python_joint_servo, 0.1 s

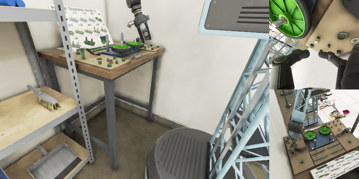R joints 13 53 -26 92 7 64 25, 551 -360 877, -48 5 -87, 38 -89 -25, 25, tips 0 -25 158, 30 124 158, 0 23 160, -30 124 158. Torso joints 529. Base. Camera 146 586 1012, 40 -78 -49, -88 -48 3
arm.servo_j([0.232, 0.928, -0.446, 1.609, 0.130, 1.121, 0.432])
arm.gripper.move(0.025)
arm.move_thumb(0.000, -0.025, 0.158)
arm.move_index(0.030, 0.124, 0.158)
arm.move_middle(0.000, 0.023, 0.160)
arm.move_ring(-0.030, 0.124, 0.158)
torso.move(0.529)
base.move(0.000, 0.000, 0.000)

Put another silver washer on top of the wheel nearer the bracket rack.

arm.servo_j([0.233, 0.929, -0.445, 1.612, 0.131, 1.112, 0.431])
arm.move_thumb(0.000, -0.026, 0.158)
arm.move_index(0.030, 0.125, 0.157)
arm.move_ring(-0.030, 0.124, 0.156)
